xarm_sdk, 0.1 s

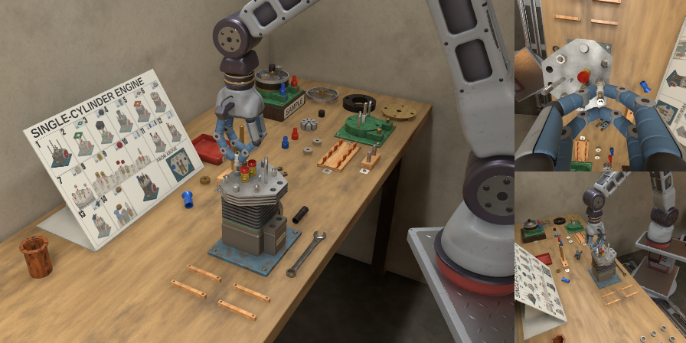R 735 -226 219, 0 0 -100, 90 -44 0, 5, tips 19 -10 145, 18 11 145, -18 4 143, -18 -6 143. Base. Camera 755 752 761, -5 -85 -52, -100 6 0
arm.set_servo_cartesian([734.5, -225.9, 218.9, -179.9, 0.2, 64.0])
arm.set_gripper_position(35)
arm.move_thumb(18.7, -10.2, 145.1)
arm.move_index(18.4, 11.0, 145.3)
arm.move_middle(-18.4, 3.6, 143.2)
arm.move_ring(-18.4, -6.3, 143.0)
base.move(0.0, 0.0, 0.0)

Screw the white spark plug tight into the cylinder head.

arm.set_servo_cartesian([728.2, -221.0, 219.9, -180.0, -0.1, 33.0])
arm.set_gripper_position(0)
arm.move_thumb(18.3, 9.3, 135.2)
arm.move_index(18.4, -17.0, 129.8)
arm.move_middle(-18.4, -18.9, 129.7)
arm.move_ring(-18.4, 15.7, 130.5)
